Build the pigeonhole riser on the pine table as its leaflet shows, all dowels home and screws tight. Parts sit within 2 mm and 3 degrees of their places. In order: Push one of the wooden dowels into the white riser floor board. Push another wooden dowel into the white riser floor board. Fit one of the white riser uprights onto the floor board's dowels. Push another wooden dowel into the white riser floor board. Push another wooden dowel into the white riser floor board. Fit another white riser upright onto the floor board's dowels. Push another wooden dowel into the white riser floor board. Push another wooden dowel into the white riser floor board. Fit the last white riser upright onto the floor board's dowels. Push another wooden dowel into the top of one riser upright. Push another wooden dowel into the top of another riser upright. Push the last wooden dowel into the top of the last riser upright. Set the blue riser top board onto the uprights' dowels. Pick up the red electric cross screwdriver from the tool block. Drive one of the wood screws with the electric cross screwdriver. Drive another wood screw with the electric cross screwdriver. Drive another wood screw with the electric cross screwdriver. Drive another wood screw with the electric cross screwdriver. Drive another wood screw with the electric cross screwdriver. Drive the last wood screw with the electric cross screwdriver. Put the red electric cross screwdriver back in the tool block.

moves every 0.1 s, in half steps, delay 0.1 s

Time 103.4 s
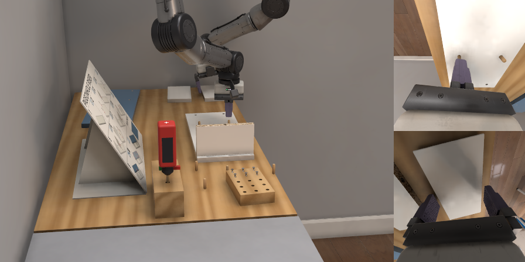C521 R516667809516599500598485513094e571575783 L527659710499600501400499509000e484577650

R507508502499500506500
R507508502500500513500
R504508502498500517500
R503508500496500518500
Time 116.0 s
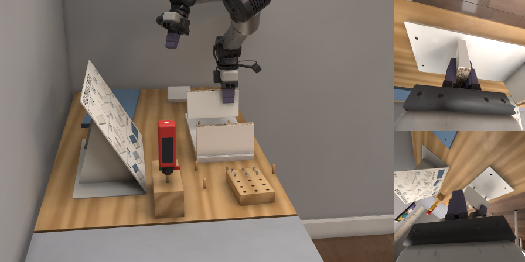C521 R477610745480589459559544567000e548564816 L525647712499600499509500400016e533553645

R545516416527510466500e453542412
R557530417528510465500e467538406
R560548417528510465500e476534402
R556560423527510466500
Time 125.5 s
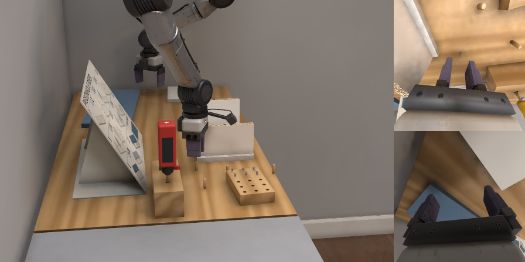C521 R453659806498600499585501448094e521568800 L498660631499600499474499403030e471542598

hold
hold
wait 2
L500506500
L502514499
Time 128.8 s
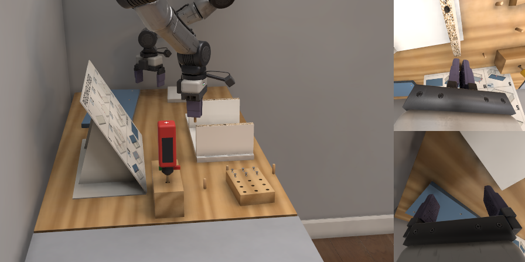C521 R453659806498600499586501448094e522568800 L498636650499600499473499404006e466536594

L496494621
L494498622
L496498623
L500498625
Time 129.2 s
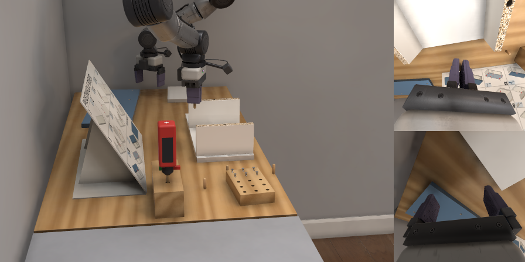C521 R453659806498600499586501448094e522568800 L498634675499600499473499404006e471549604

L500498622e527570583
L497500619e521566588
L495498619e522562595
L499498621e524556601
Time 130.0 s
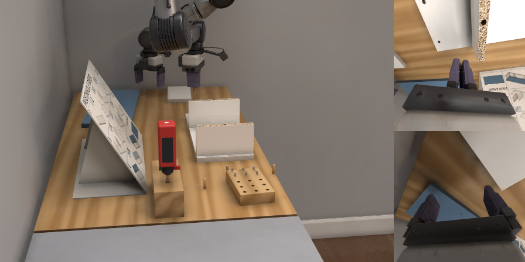C521 R453659806498600499586502448094e522568800 L497638725498600499473499404006e482574642

L501584563e504518579
L504586553e506514575
L503568539e503508559
L500544523
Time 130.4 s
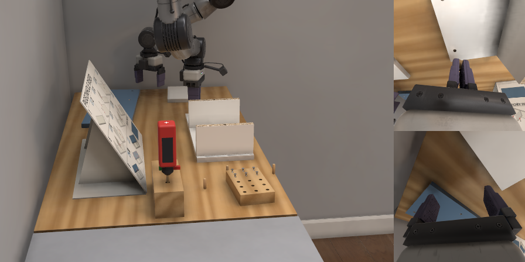C521 R453659806498600499586502448094e522568800 L498655737498600499473498404006e483579660

L497520510
hold
L500500500
hold
hold
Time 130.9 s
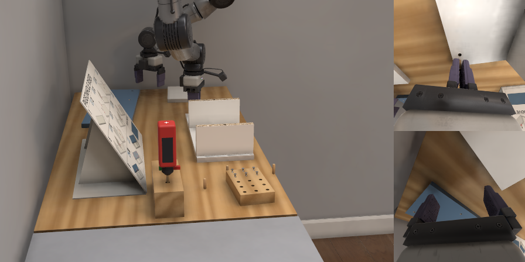C521 R453659806498600499586501448094e522568800 L497659740499600499473499404006e483579665

hold
L504510499
L508520497
L506522498
L503518500
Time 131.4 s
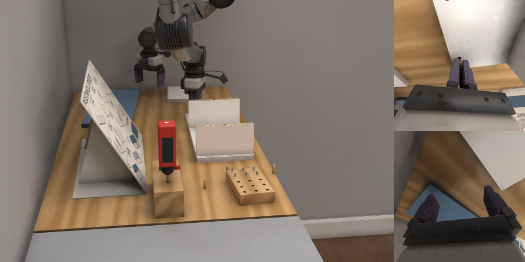C521 R453659806498600499586501448094e522568800 L498661739499600499473499404006e484579666

L498518501
L498518501
L499518498
hold
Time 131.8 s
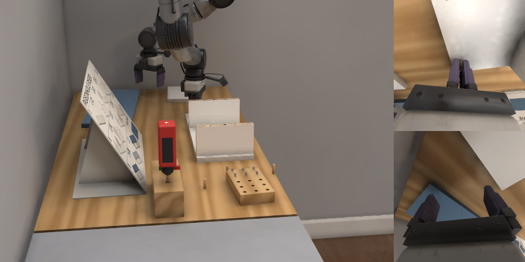C521 R453659806498600499586502448094e521568800 L498664739498600499473499404007e484579668

L503514498
hold
hold
L506510498
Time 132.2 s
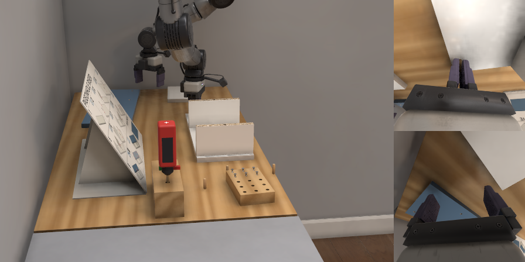C521 R453659806498600499586502448094e521568800 L498664740498600499473499404006e484579668

L503508498
L502506496
L502504496
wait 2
L502506496
L500506497
hold
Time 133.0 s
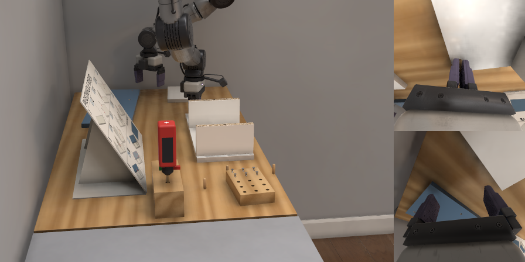C521 R453659806498600499586501448094e522568800 L498664740498600500473499404006e484579667

L503506498
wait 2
L505506496
L503504495
hold
L502506493
L501506494
hold
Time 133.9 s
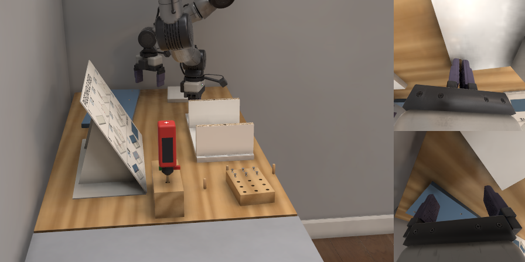C521 R453659806498600499586502448094e522568800 L498664740498600500474499404006e484579667

L499506496
L498506497
L499506498
hold
L498506501
L500506503
L501506502
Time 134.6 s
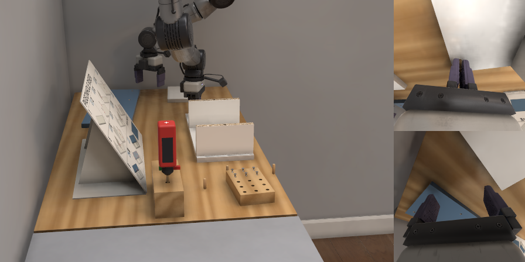C521 R453659806498600499586501448094e522568800 L498664740499600499473499404006e484579668

L502506503
L502504503
R501500502 L505504503
L507504502
L507504499
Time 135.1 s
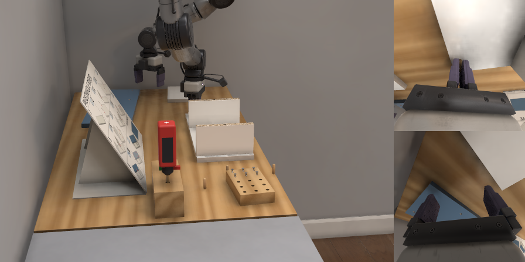C521 R453659806498600499586501448094e521568800 L498664740498600499473498404006e484579668

hold
L505504496
L502504493
L501504492
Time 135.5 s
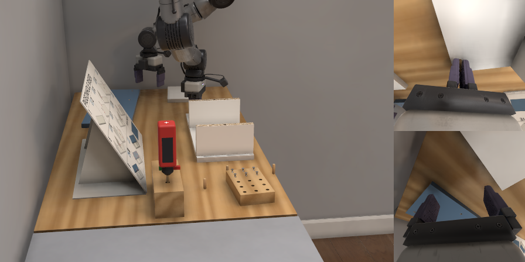C521 R453659806498600499586502448094e522568800 L498664740498600500473499404006e484579668

L500506490
L500506490
L496506488
L494506489
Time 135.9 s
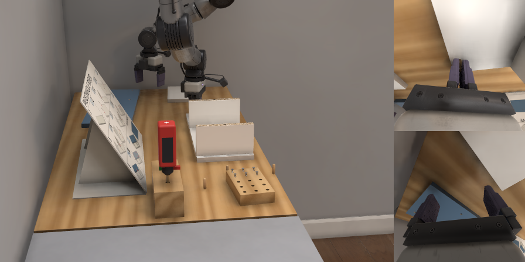C521 R453659806498600499586502448094e522568800 L498664739499600500474500404006e484579667

L493506491
L492508493
L491506495
hold
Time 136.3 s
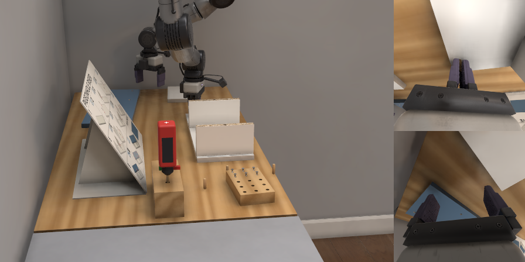C521 R453659806498600499586501448094e522568800 L497665739499600500474500404006e484579667

L499504496500498500500
L500506497
L500508497502500499500
hold
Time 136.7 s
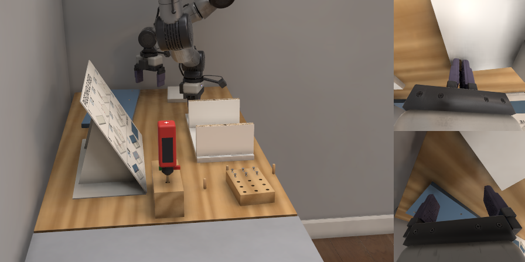C521 R453659806498600499586501448094e522568800 L497665739499600500474500403006e484579667

L499506498
L499506498502500499500
L500508500
L500508500
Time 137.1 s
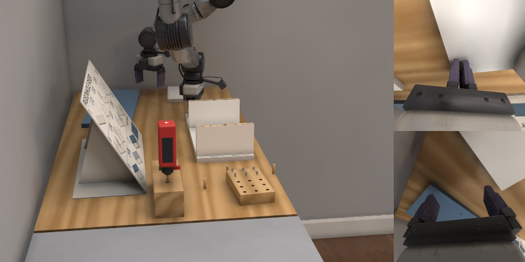C521 R453659806498600499586501448094e522568800 L497666739500600502474502403006e484579667

L500508500502500499500
L500508500
L500510500
hold
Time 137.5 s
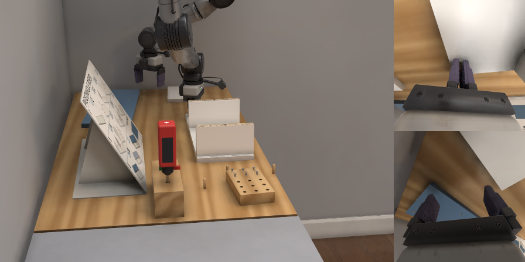C521 R453659806498600499586501448094e521568800 L497667739501600502474503403006e484579667

hold
hold
hold
L500500500
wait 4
L500500500500500500514
L500500500500500500510
hold
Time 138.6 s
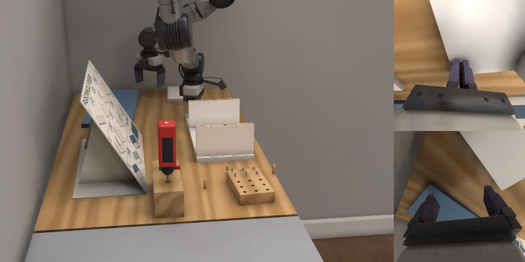C521 R453659806498600499586501448094e522568800 L497667739500600502474502403006e484579667

hold
hold
hold
L501498502
L501494502
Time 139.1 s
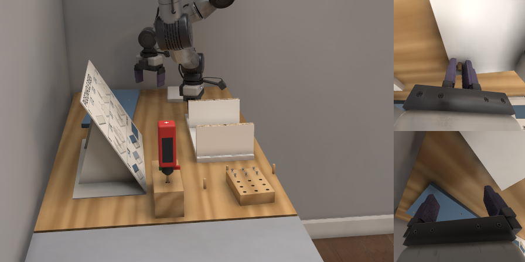C521 R453659806498600499586501448094e522568800 L497667739501600502474503403016e484579667

L501486502498500501500
L500472500494500502500
L500466500494500502500
L500476500
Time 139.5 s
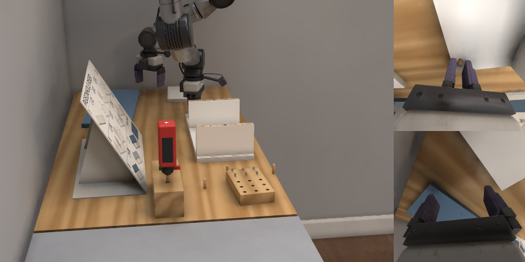C521 R453659806498600499586501448094e522568800 L498662739500600500474500403016e484579666

hold
L498500501
L500500503500500500484
hold
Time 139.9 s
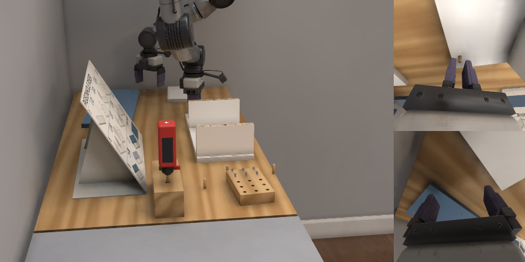C521 R453659806498600499586501448094e522568800 L497660739499600499474499403016e484579665

L500500500
hold
hold
hold
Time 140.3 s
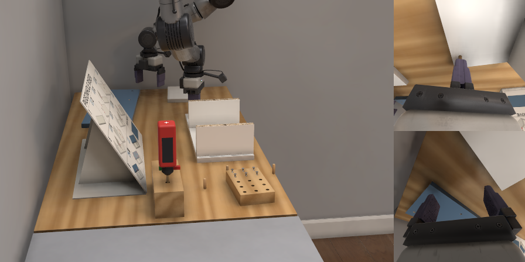C521 R453659806498600499586501448094e522568800 L497660739499600499474499403000e484579665

L500502500
L500506500
L500512500
L499516498
L498518494
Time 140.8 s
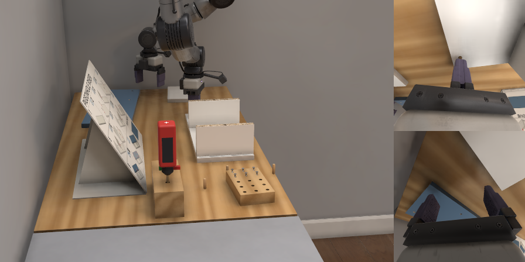C521 R453659806498600499586501448094e522568800 L497661739499600499474499403000e485579666

L499518493
L499520493
L498522491
L498522491
L499516493
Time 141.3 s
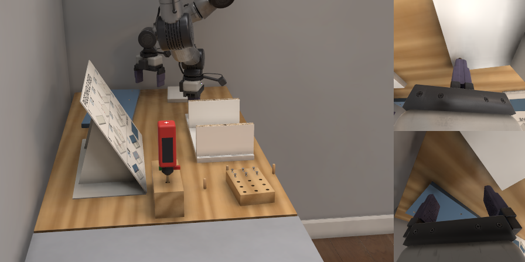C521 R453659806498600499586501448094e521568800 L497663739500600500474500403000e484579666

L499510496
L500508497
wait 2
R512488499500492500500 L502498499
R530474496500480500500 L500482497498502501520
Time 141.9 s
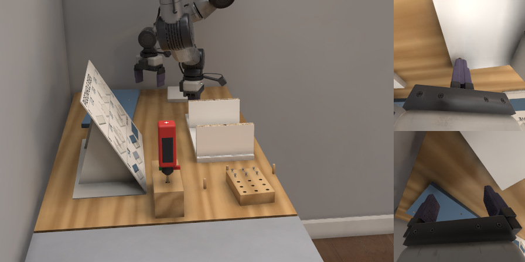C521 R453659806498600499586502449094e522568800 L497663739499600500474499403000e485579666

R562466494500462500500 L505446483500512500500e489496463
R588468489500448500500 L507414464500522500500e481492434
R605492481500442500500 L511400443500528500500e480488419
R608518476499442498500 L516402434500532500500e478484418
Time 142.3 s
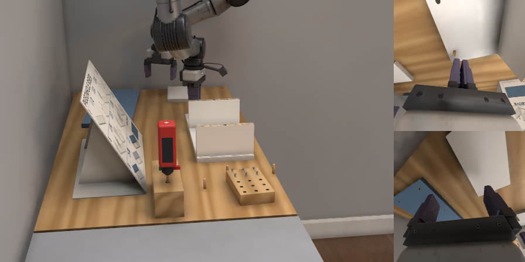C521 R467652804498600499597502476094e537568808 L498650734499600500464499407008e483578659

R582530481499454498500 L519420421500536500500e475480417
R550528489500468500500 L525442409500536500500e473476417
R522518495500484500500 L527468395498536501500
L528486384498536501500
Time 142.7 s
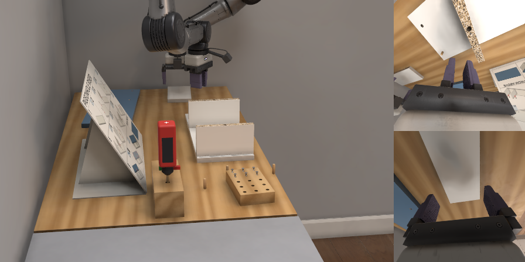C521 R482657801498600498600502506094e549567811 L502635717499600500442500418020e477574642

L526496378499536498500
L522498376500534500500
L525498373500534500500e459448423
L529498370500534500500e460448430
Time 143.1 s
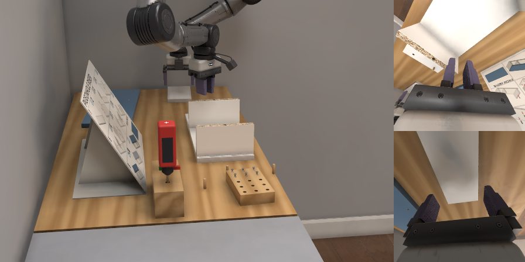C521 R482658801499600498600502506094e550567811 L507634691498600500424499435020e471566623

L528498371500536500500
R500502500 L525496373499536498500
L524496376499534498500
L524500379500534500500
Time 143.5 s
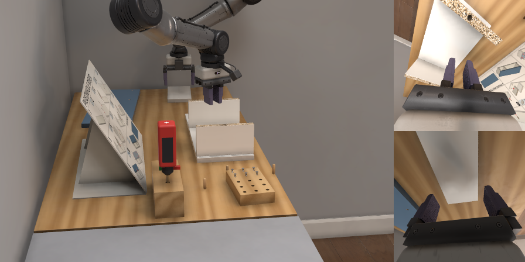C521 R483658801499600498600501506094e550567811 L513633664499600500410499457020e463554609

L527510382500534500500
L524524389500534500500e488474482
L520548403500534500500
L517572418500536500500
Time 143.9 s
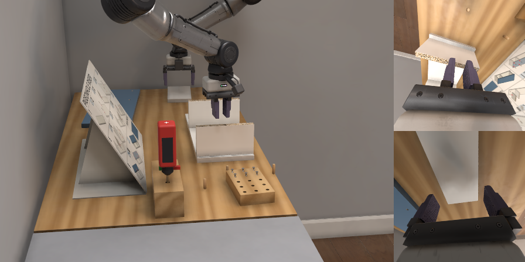C521 R482658801499600498600502506094e550567811 L518637639499600501402499481020e459546602

L513590433500534500500
L512596444500530500500
L509578460497522500500
L507550474497516500500
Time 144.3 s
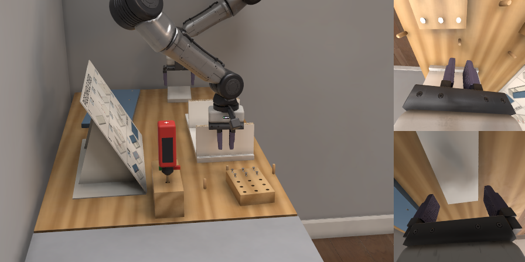C521 R482658801499600498600502506094e550566811 L520655625499600502400499504020e463550605

L503522488
hold
hold
hold
hold
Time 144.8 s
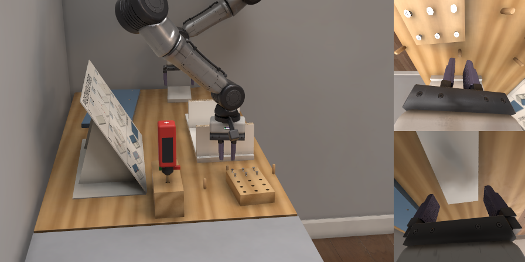C521 R482658801499600498600502506094e550566811 L521660623499600501400499509020e466553608

L499506498e498506507
L500516497e501510512
L503528498e511516514
L506536498
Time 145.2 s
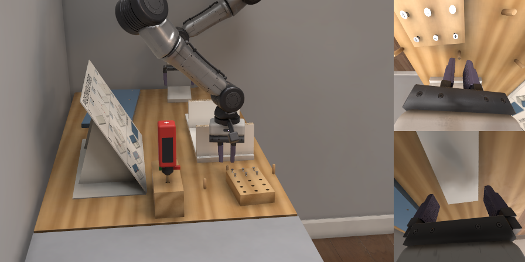C521 R482658801499600498600502506094e550566811 L520661623499600501400499509020e466554609

L502532499
L500522500
L499510498
hold
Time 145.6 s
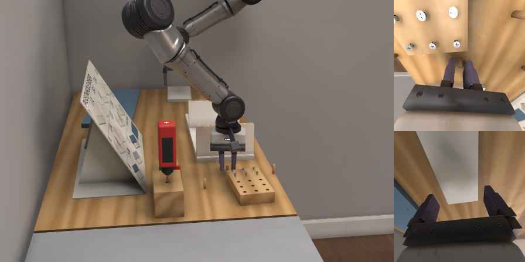C521 R482658801499600498600502506094e550567811 L521668622499600501400499509020e470557612

hold
L500500500500500500480
hold
hold
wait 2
